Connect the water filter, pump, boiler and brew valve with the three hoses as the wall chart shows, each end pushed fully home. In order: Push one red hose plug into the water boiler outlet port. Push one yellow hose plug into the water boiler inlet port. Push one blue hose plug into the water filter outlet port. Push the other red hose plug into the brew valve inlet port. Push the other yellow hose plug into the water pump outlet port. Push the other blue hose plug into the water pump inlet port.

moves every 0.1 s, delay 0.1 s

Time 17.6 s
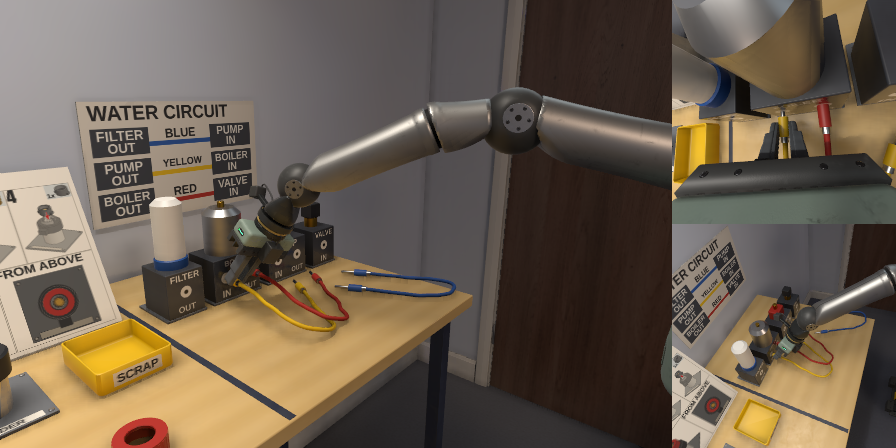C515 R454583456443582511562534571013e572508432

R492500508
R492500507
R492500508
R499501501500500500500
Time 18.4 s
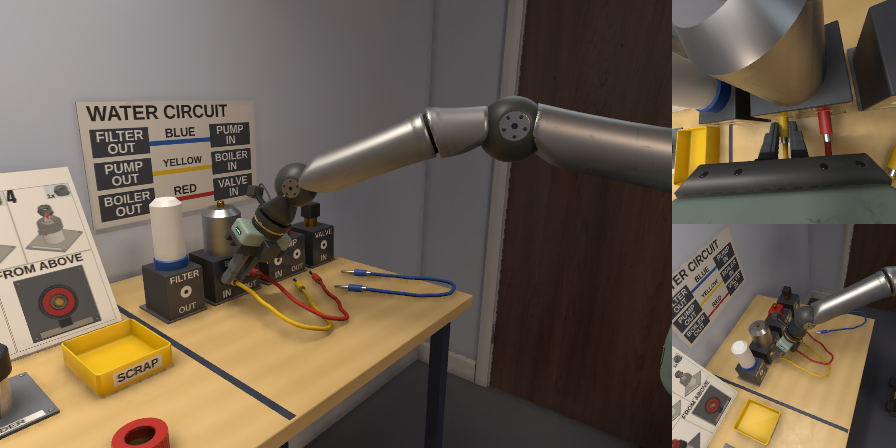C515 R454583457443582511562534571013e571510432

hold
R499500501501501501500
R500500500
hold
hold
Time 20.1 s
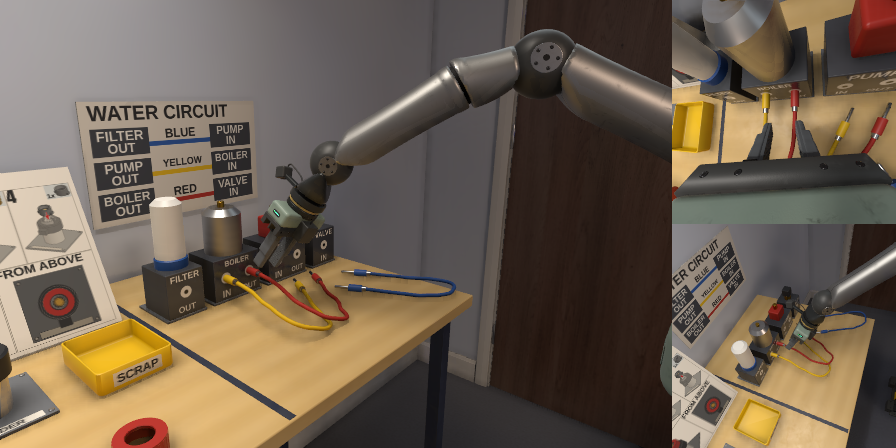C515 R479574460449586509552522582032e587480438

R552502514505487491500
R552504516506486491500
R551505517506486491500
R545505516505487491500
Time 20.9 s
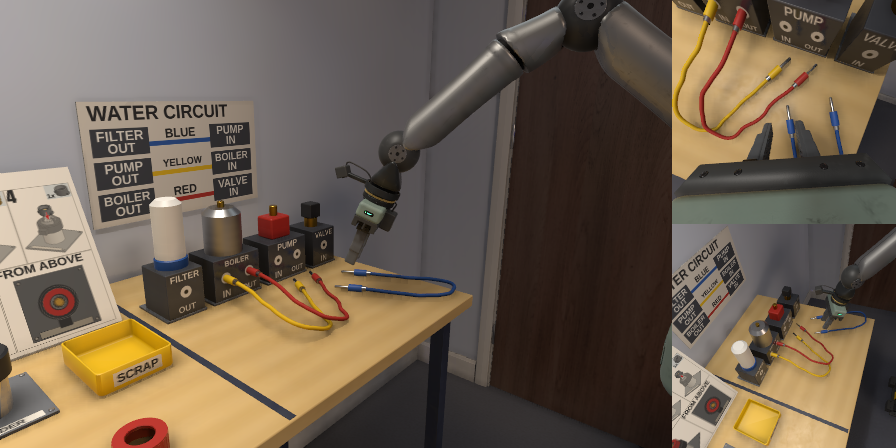C515 R514577471464593508526502597032e604467448

R504501502
hold
R500500500
hold
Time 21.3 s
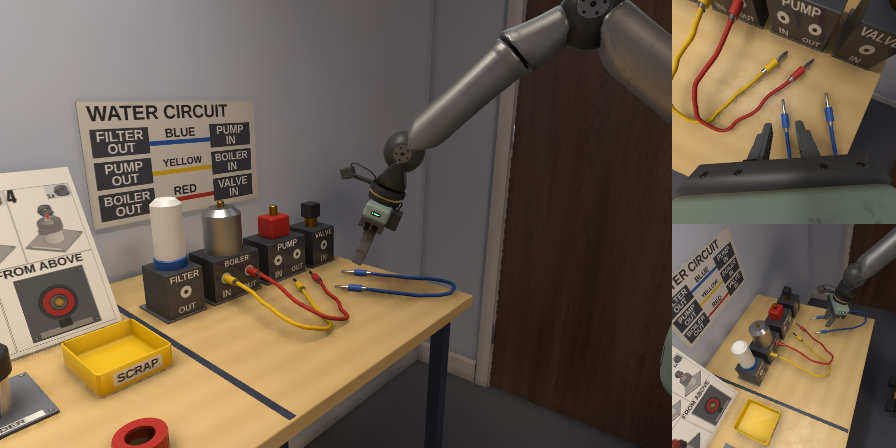C515 R515577472466594508524501597032e605467448

hold
R499501500501500504500
R498502500503499509500
R499502501504498514500
R499504501504498517500
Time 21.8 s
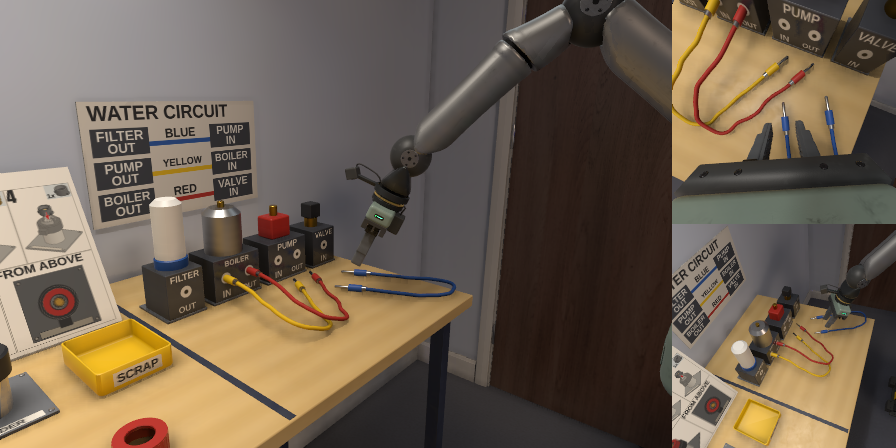C515 R515578472454588510522500598032e607465448

R499508502504499516500
R498513501503499514500
R498523499502499508500
R500531500
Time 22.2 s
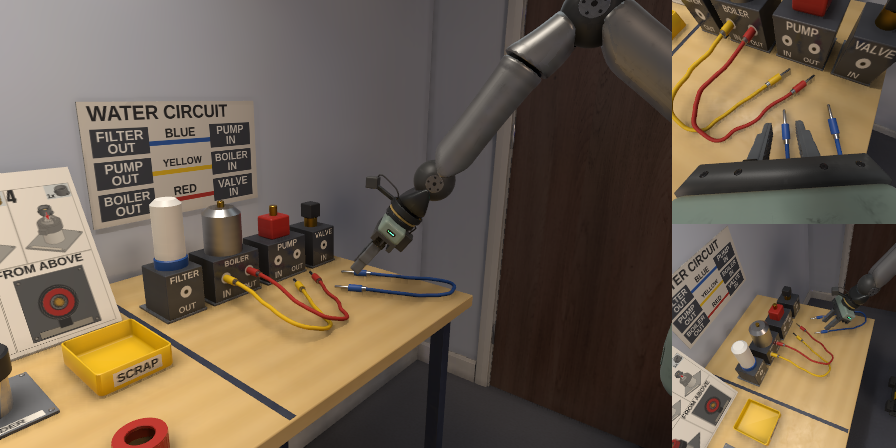C515 R514586472437577513520500598032e605468449

R499527499
R501516501
R501508500
R500505499
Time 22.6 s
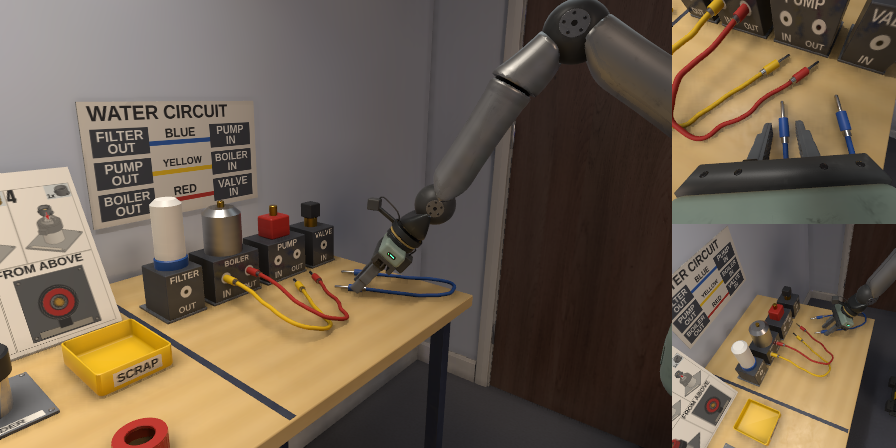C515 R514592472437577513520500598032e600473450

R499502500
hold
hold
R500500500500500500468
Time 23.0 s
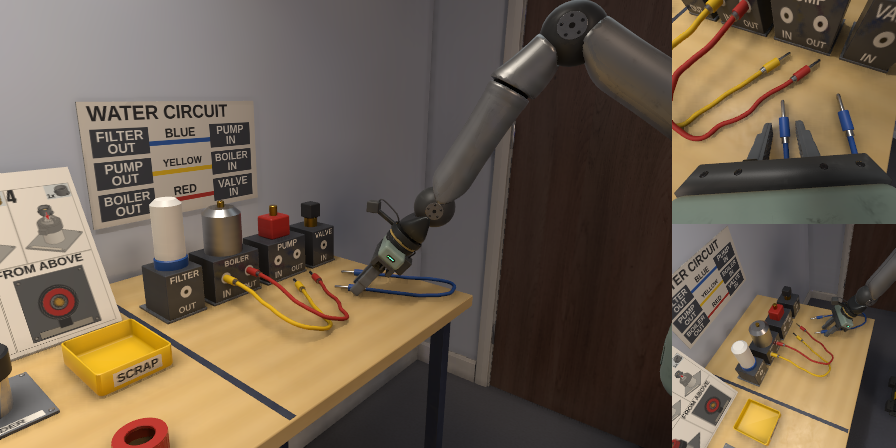C515 R514593472437577513520500598032e600473450

hold
hold
hold
R500498500
R496487502499501501500
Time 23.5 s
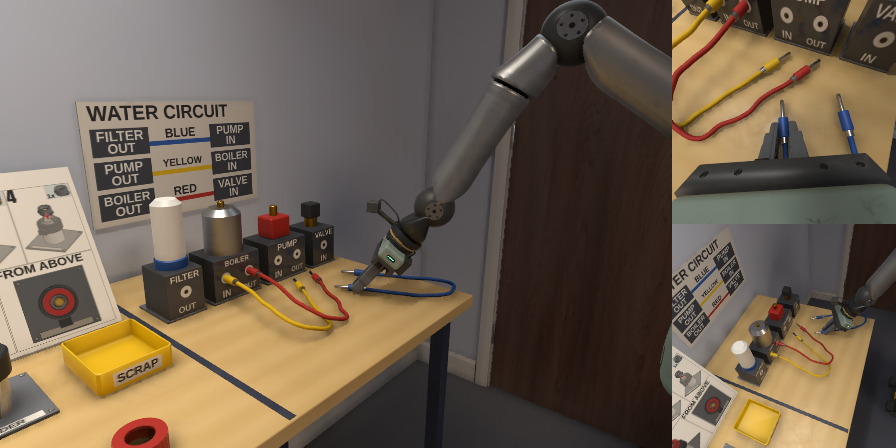C515 R514593472437577513520500598013e600473450

R490474502497502501500
R481464500496504502500
R473462495495505503500
R466472483494506503500
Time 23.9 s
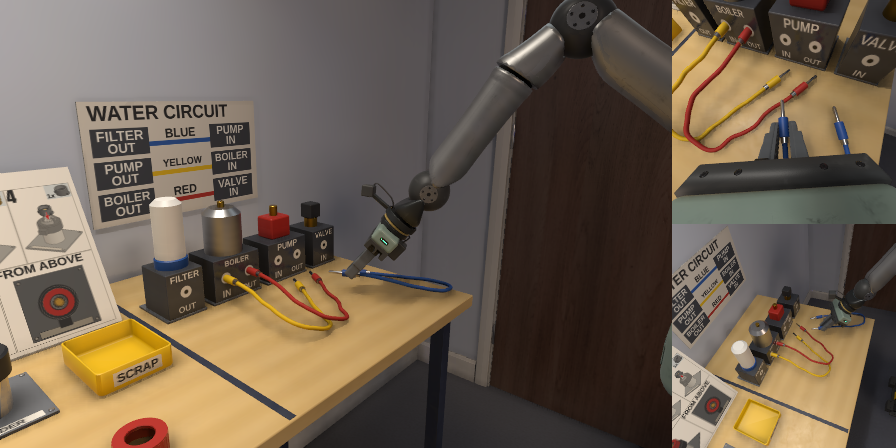C515 R508581472436576513525505597013e604468449

R461486474493507504500
R458494468493508504500
R459496467493508504500
R459496466493508504500
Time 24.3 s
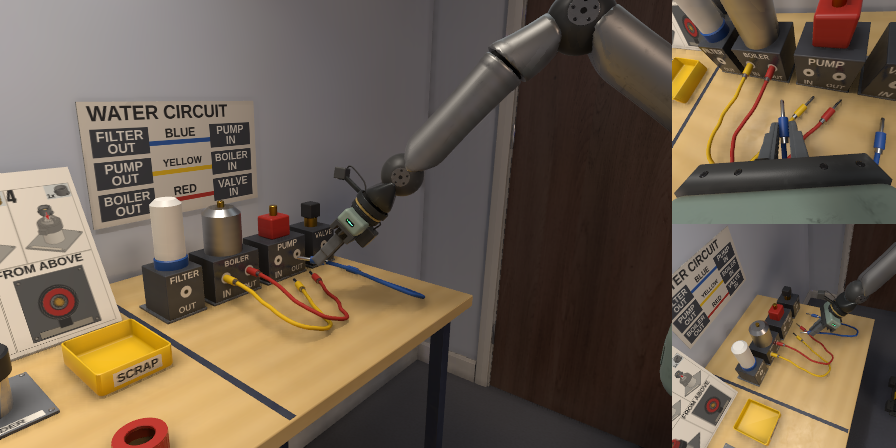C515 R491575460433574512535517592013e594471438

R459497467493508504500
R458497468493507504500
R458498469493507504500
R458501470492508504500
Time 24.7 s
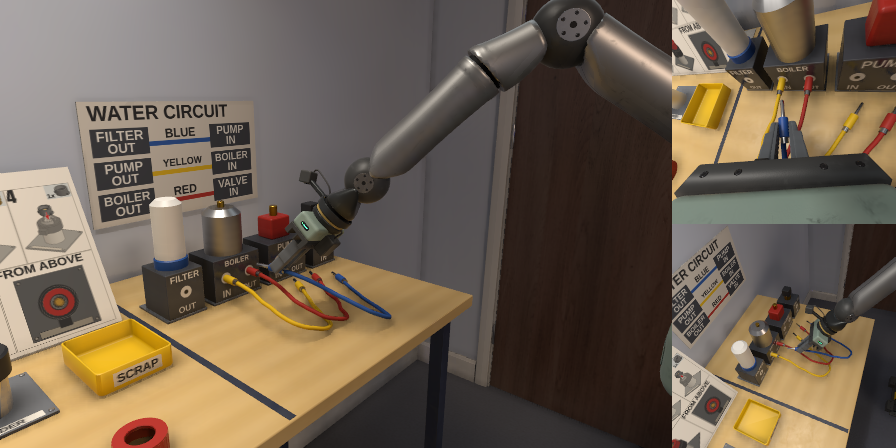C515 R470573444430571511545531584013e583479424

R460506470492509505500
R468513474491511506500
R476519479489512506500
R480518490491509505500
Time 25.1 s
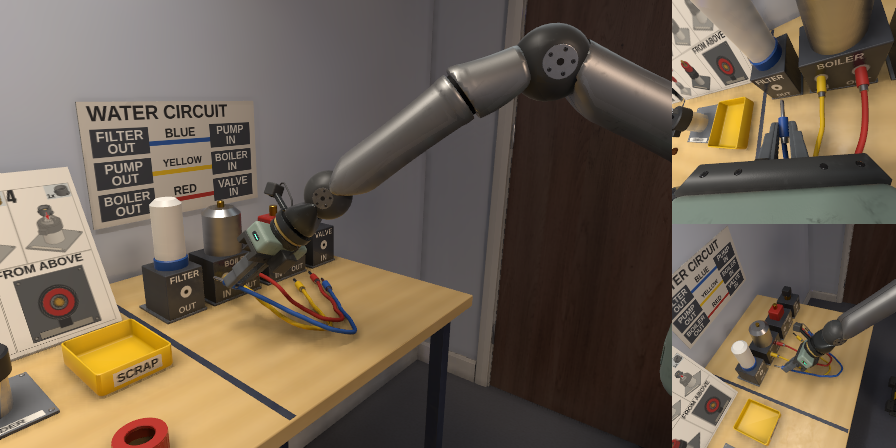C515 R456577433428568512553544573013e574491412

R482513500494506503500
R486506505497503502500
R489502506
R493500505
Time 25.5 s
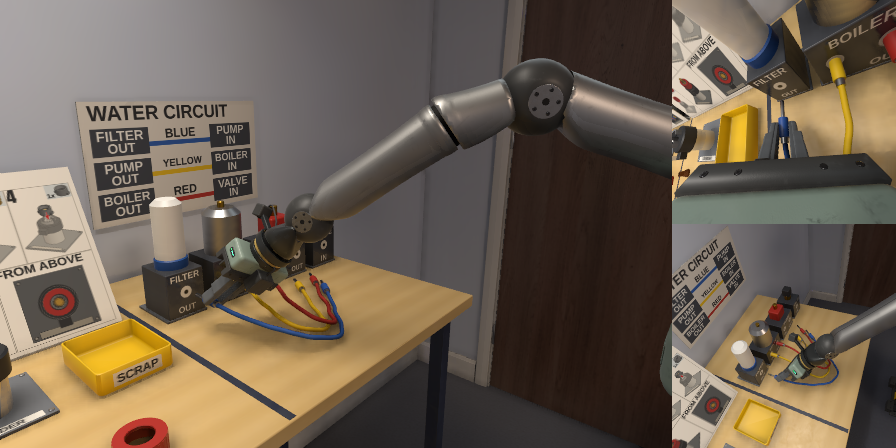C515 R449582433426566513557551564013e570500412

R496500503
hold
hold
R500500501500501500500
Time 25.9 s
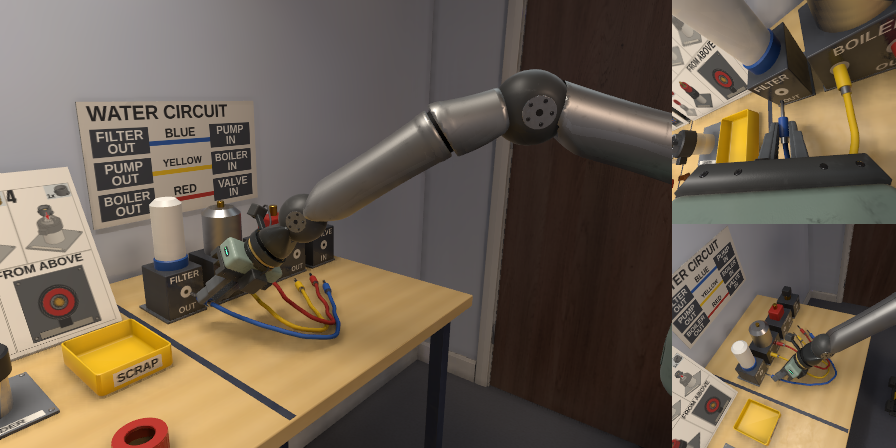C515 R448582434426566513556552565013e570501412

hold
hold
hold
R498500501
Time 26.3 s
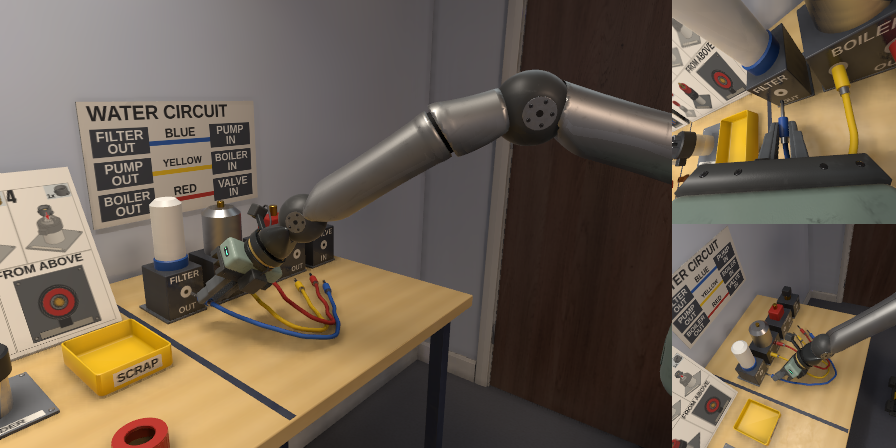C515 R447582434426566513557551564013e570501412

R496500502
R496501504
R496501504
R496501503
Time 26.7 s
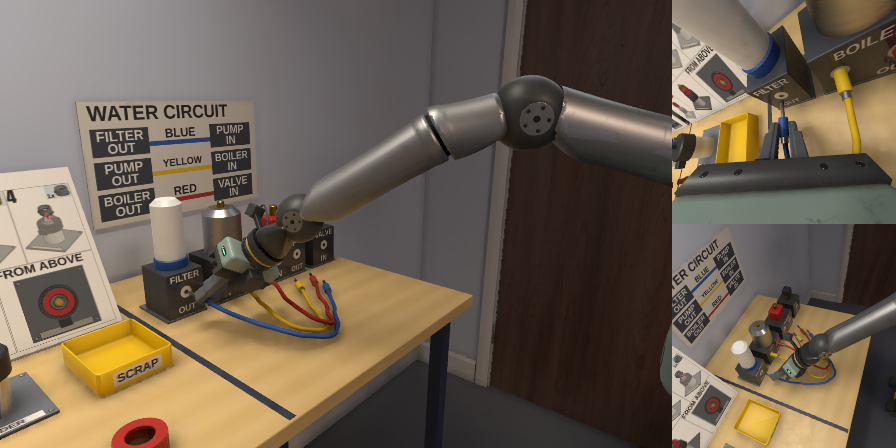C515 R446583435426566513557551564013e569504413

R496500502
R496500503
R495500504
R496500505
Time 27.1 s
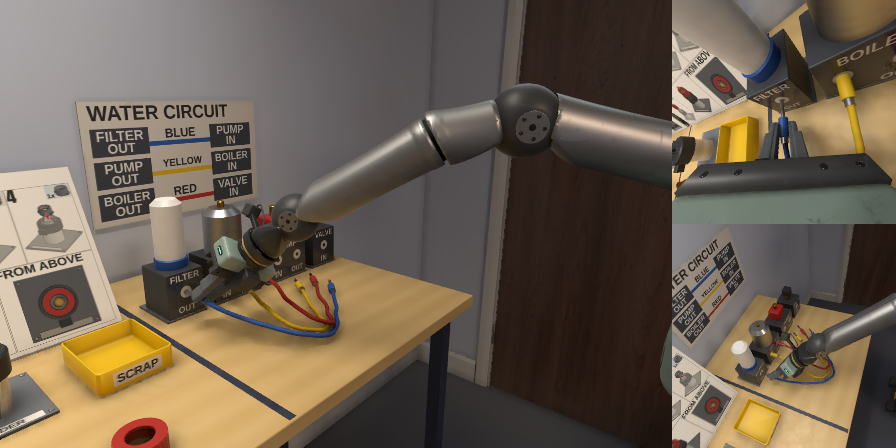C515 R444583437426566513557551564013e568507413

R496499504
R495499504
R495500504
R495500504
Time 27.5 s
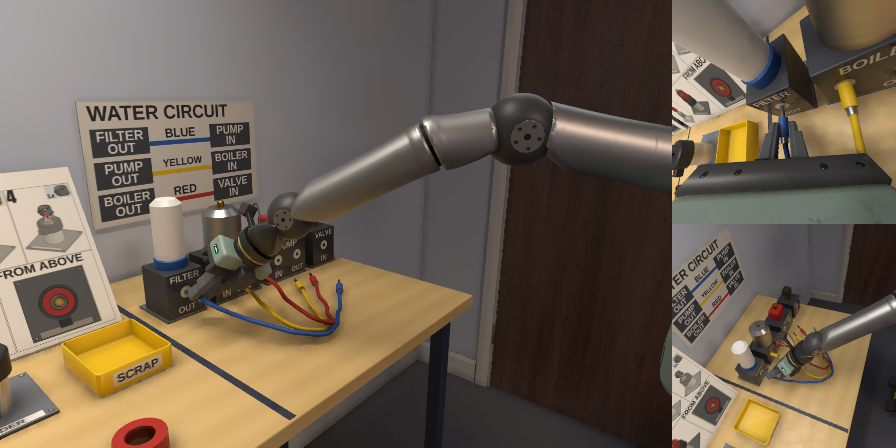C515 R442583438426566513557551564013e568510415

R494500505
R494500505
R495500505
R494500506
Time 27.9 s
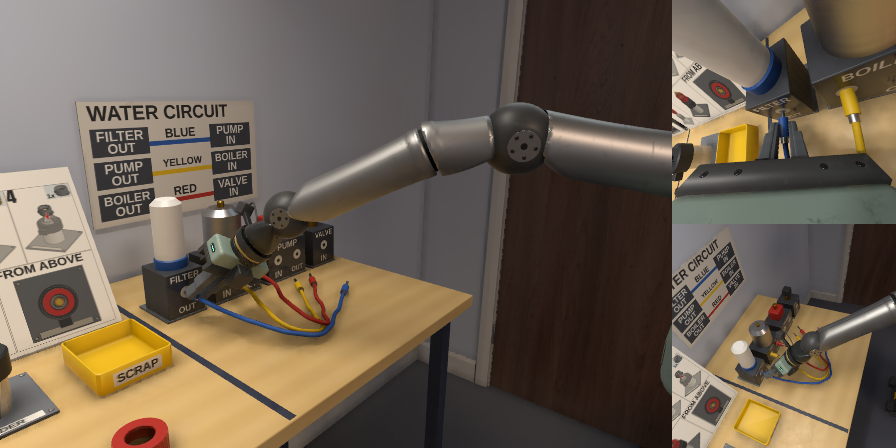C515 R441583439426566513557551564013e567512415

R492500507
R492500508
R493500507
R493500507
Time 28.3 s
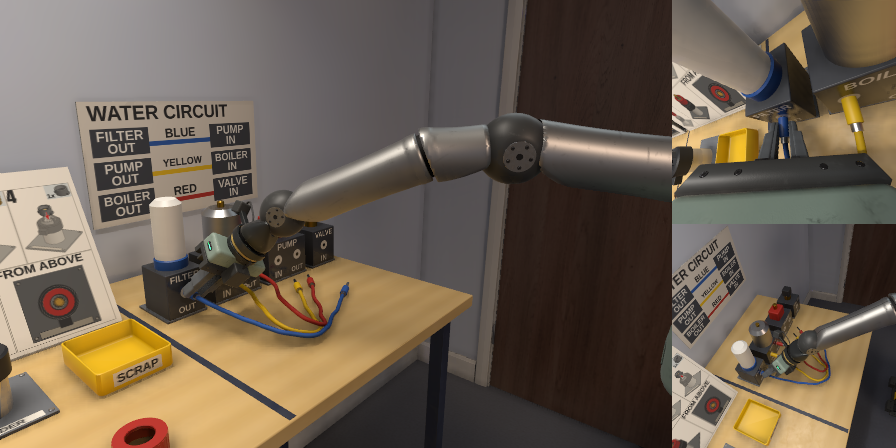C515 R439582441426567512557551564013e567517417

R493500507
R491500508
R499501501500500501500
hold
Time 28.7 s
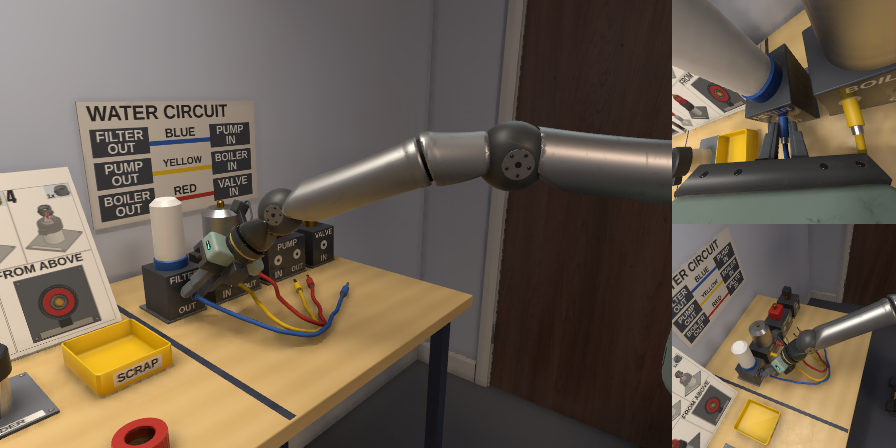C515 R439583441426567512557551564013e567516417

hold
hold
hold
hold
R499500501501501501500
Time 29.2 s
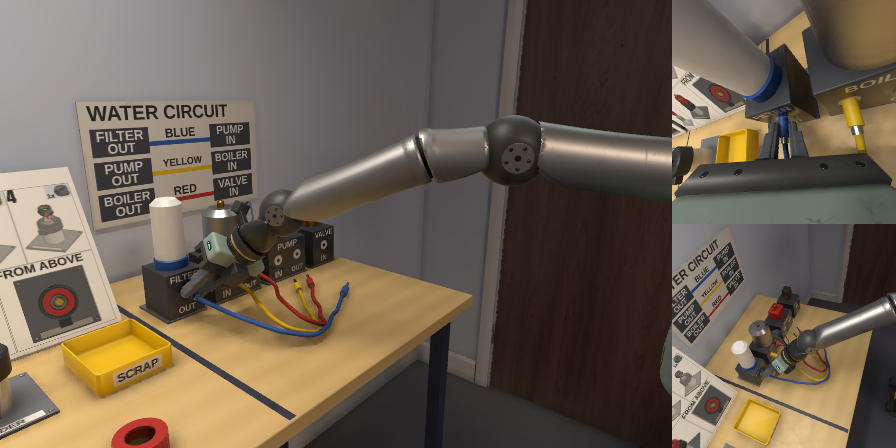C515 R439583441426566512557552564013e567516417

R500500501
hold
hold
R500500501500501500519
hold
